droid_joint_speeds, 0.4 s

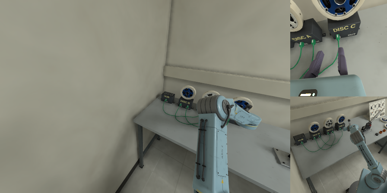R joints 11 48 -54 96 -50 -46 -87, 579 -465 137, 70 -46 -54, -55 -84 0, 40. Torso joints 473. Base. Camera 30 186 626, 87 1 -50, 1 -100 0

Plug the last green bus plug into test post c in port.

[-0.06, -0.09, -0.04, 0.12, -0.01, -0.01, -0.04, 0.45, 0.000, 0.000, 0.000, 0.000]
